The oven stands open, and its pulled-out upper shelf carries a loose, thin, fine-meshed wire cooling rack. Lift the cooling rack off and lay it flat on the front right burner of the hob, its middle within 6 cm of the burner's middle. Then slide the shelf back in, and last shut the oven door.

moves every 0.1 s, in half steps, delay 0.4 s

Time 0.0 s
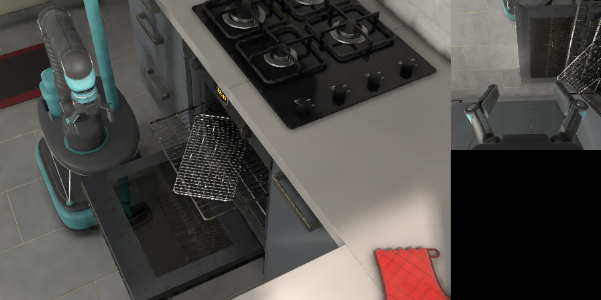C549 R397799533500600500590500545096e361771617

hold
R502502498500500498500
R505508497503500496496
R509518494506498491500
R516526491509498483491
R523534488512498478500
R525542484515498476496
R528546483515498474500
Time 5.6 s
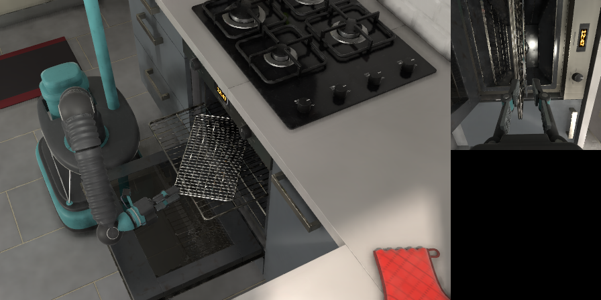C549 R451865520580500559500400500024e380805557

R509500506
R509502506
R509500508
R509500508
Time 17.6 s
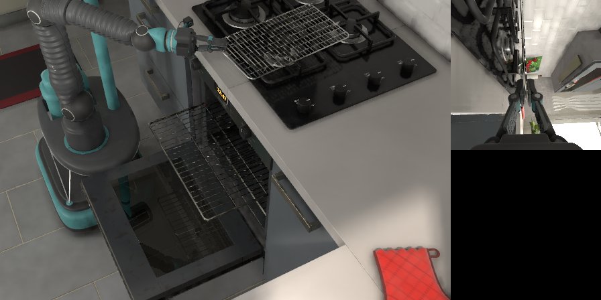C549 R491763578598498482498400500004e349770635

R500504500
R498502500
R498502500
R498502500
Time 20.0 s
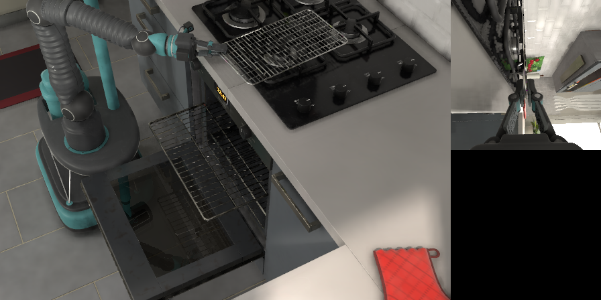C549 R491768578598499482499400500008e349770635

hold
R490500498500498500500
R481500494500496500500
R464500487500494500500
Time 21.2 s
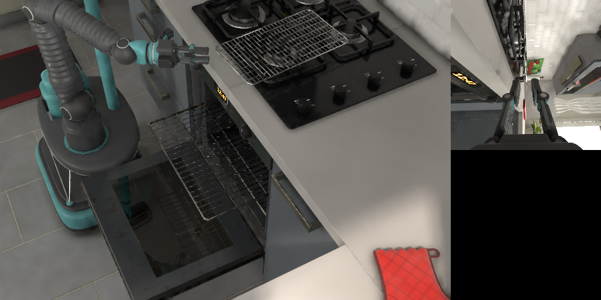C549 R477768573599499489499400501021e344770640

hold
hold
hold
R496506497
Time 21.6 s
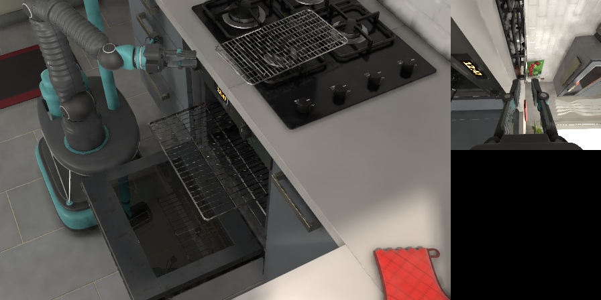C549 R468768569600500494500400500021e344771643

R493518493500498500500
R488534490500494500497
R485550485500492500496
R479566480500490500500
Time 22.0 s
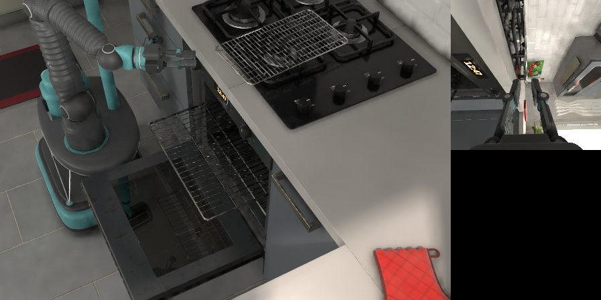C549 R468768569600500494500400500021e344771643

R476578477500488500497
R474580477500486500500
R474580477500486500500
R473580479500486500500
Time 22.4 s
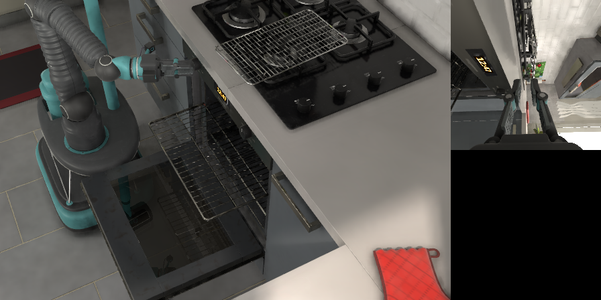C549 R465775567600500498500400500018e346771642

R473580479500486500496
R474578477500486500500
R476578477500486502500
R475580479500486502500
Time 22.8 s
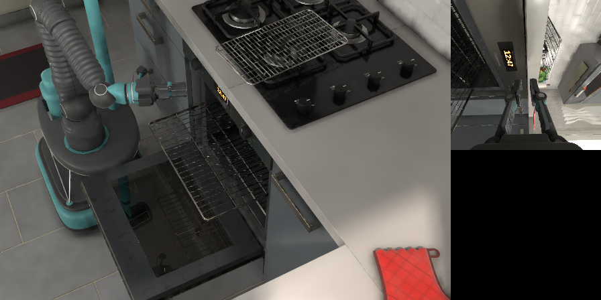C549 R459794562600500508500400500015e351770637

R473580479500486500497
R473580479500486500500
R474578477500486500500
R473578479500486500500
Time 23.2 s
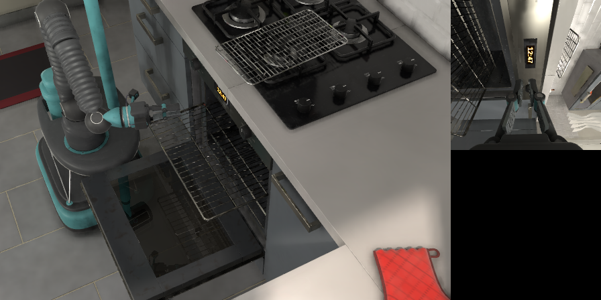C549 R454811557598500518500400500011e357770627

R473580479500488502500
R473580479500488502500
R473580479500486500494
R477580479500486500500
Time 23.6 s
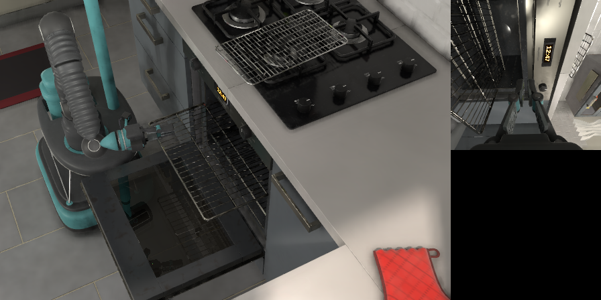C549 R448828552596500528500400500006e363772612

R483580483500488500500
R492580488500490500500
R501582492500492502500
R509574498500494502500
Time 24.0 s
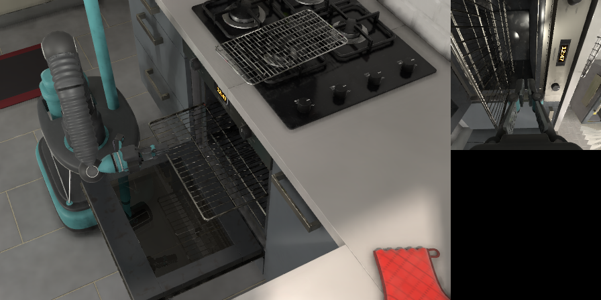C549 R442845548593500537500400500006e367777595

R512562502500496500500
R509542504500496500500
R506526503
R502512502
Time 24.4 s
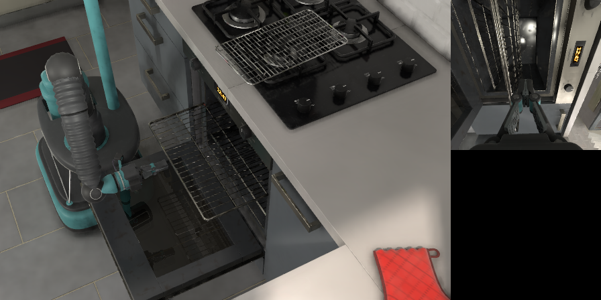C549 R441862545590500543500400500000e370785579

hold
hold
hold
R506498501
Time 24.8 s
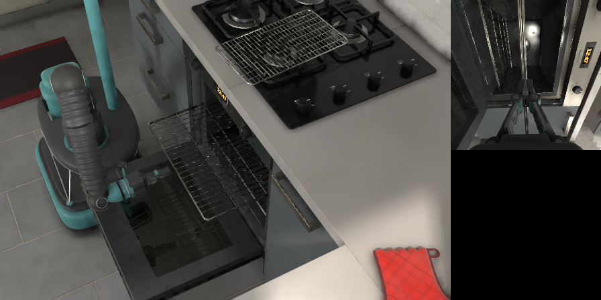C549 R443870546589500545500400500000e374790572

R509498504
R511500506
R511500506
R513500507
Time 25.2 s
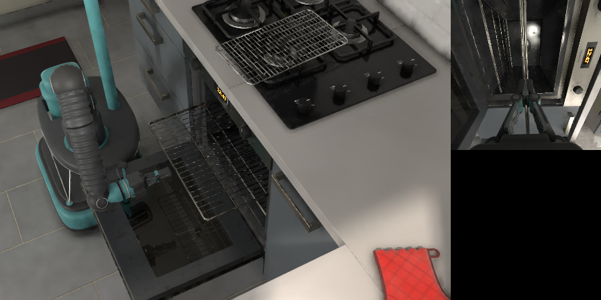C549 R443870546589500545500400500000e374791571

R513500507
R515500509
R517500509
R524500513
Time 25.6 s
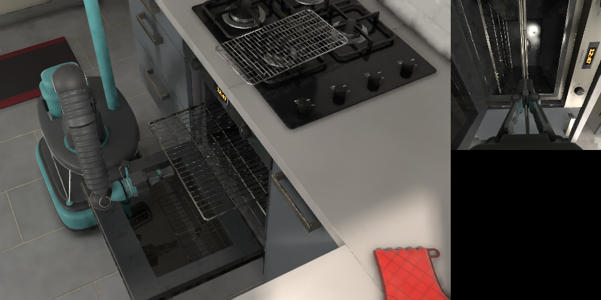C549 R445870547589500545500400500000e375791572

R530498514
R536498517
R539500520
R543500522
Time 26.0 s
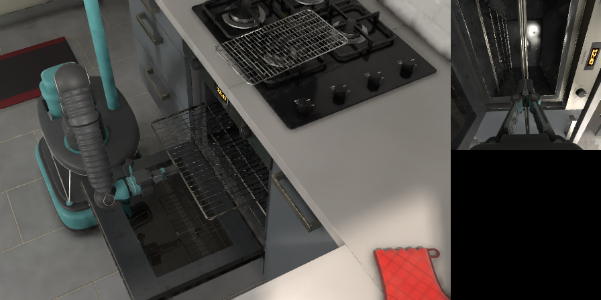C549 R448870549589500545500400500000e377790573

R543500522
R541500520
R541500520
R543500520
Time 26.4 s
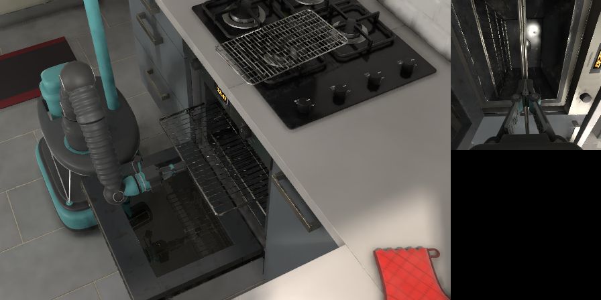C549 R456870553589500545500400500000e381790575

R543500522
R543500522
R541500520
R541500520
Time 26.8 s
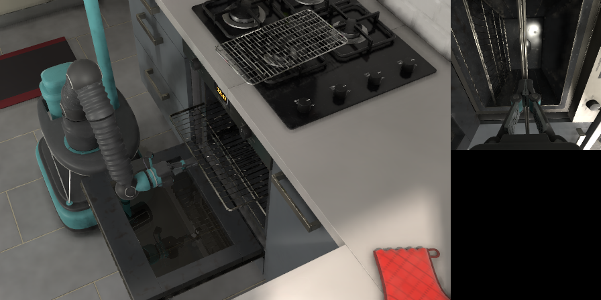C549 R464870557589500545500400500000e386790577

R541500520
R541500520
R541500520
R541500520
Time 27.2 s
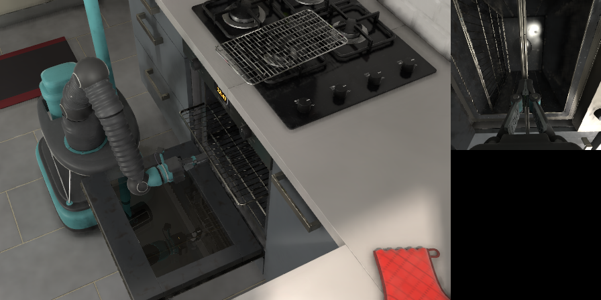C549 R474870562589500545500400500000e390791580

R543500522
R539500520
R536500517
R530498514
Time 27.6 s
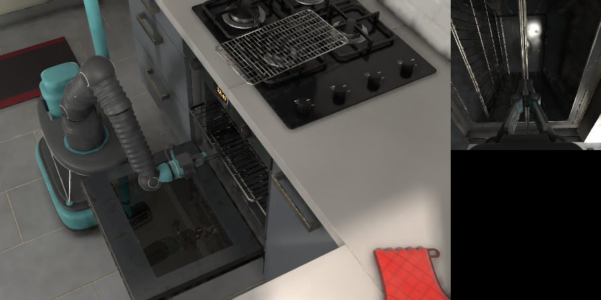C549 R483870566589500545500400500000e395791582

R524498513
R519500510
R515500507
R509500504
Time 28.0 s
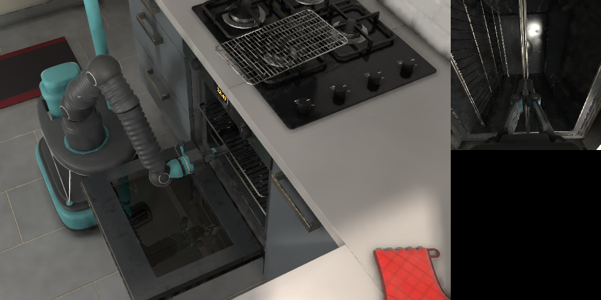C549 R491870570589500545500400500000e399792584

hold
hold
hold
R502500500
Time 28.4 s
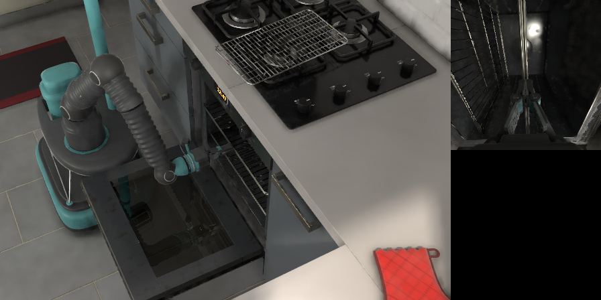C549 R495870572589500545500400500000e402793586

R507500503
R511500506
R511500506
R509500506
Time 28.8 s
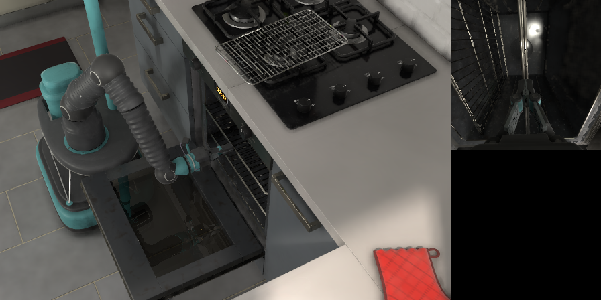C549 R495870572589500545500400500000e402793586

R511500504
R511500504
R509498504
R505498505
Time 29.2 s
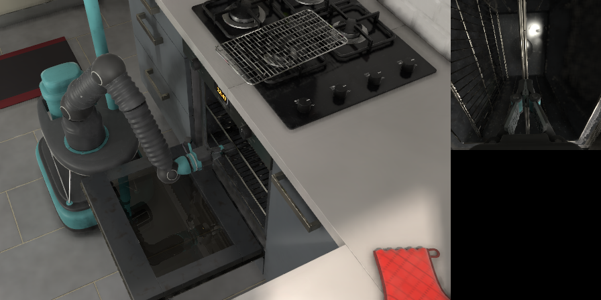C549 R497870573589500545500400500000e403793586

R505498505
R507500503
R507500503
R507500503
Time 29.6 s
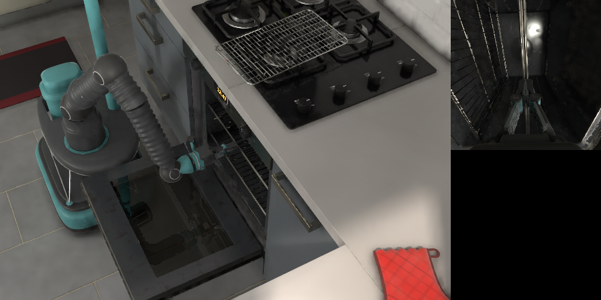C549 R499870574589500545500400500000e404793587

R507500503
R509500506
R500500500
hold
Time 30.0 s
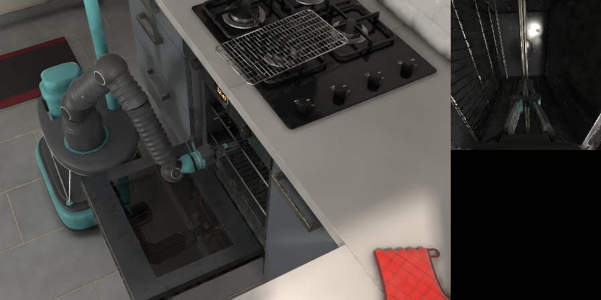C549 R500870575589500545500400500000e404793587

hold
hold
hold
hold
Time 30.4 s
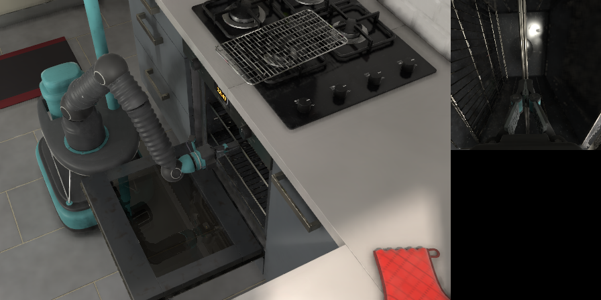C549 R500870575589500545500400500000e404793587

R493498497
R479498490
R459498480
R442500473
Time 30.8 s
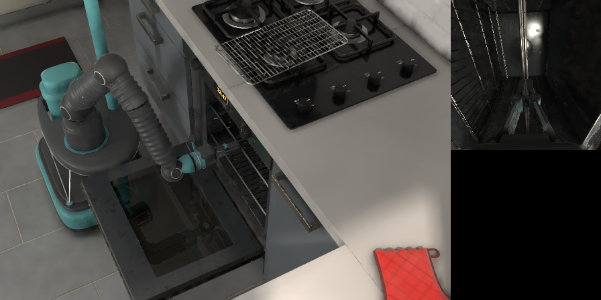C549 R500870575589500545500400500000e404793587

R427502464
R418502458
R414504458
R414508461500500500514
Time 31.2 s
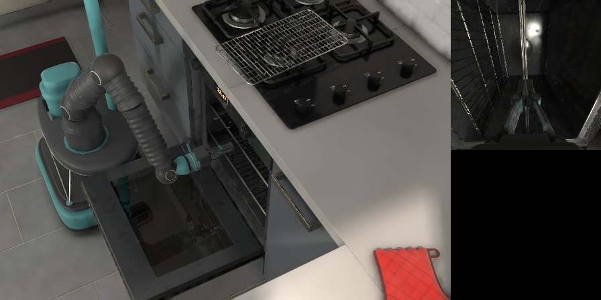C549 R494870572589500545500400500000e402793586

R415516466500500500507
R413522467500498500509
R411526467
R411524465500500500510
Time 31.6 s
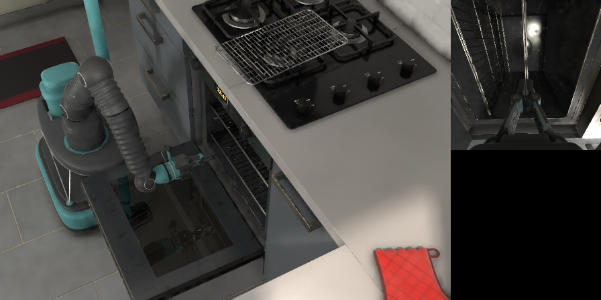C549 R477871563590500544500400500000e394791581

R413526465
R413528467500498500503
R412528469
R412528469500500500503
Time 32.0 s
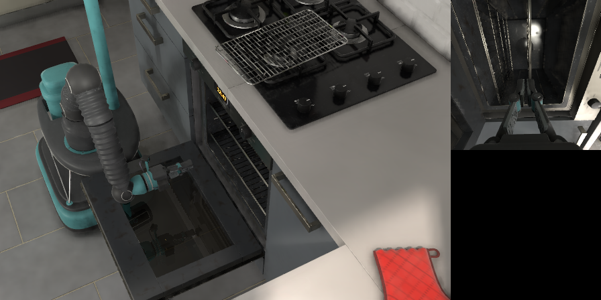C549 R458875556590500545500400500006e385792574

R413528467
R413528467
R413528467500498500503
R413526465500498500506
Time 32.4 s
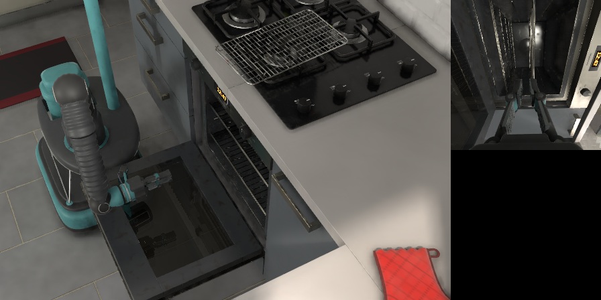C549 R442880550589500545500400500013e376795566

R411526467
R410526469
R413528467
R414528468500500500506
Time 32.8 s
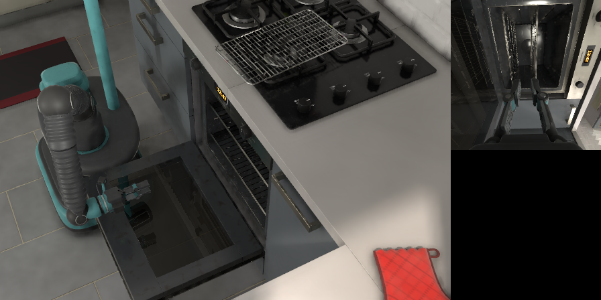C549 R421887542590500544500400500021e365800559

R413528467
R413530467
R413532467
R416536470500500502503
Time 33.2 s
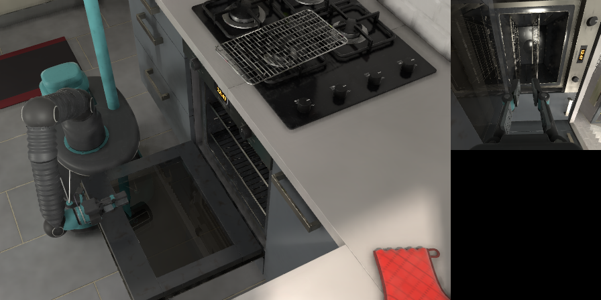C549 R402892535590500545500400500024e353806553

R427546476
R440558483
R455574490
R465586493
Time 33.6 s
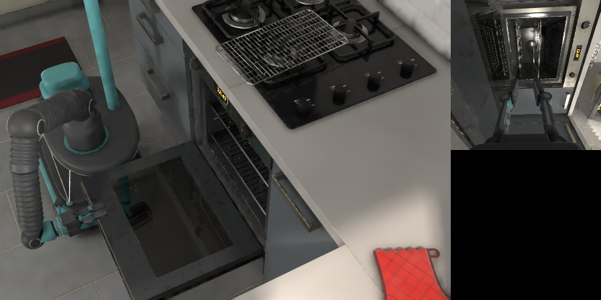C549 R384899528590500544500400500030e341813548

R476592498
R488592500
R498594502
R506592503
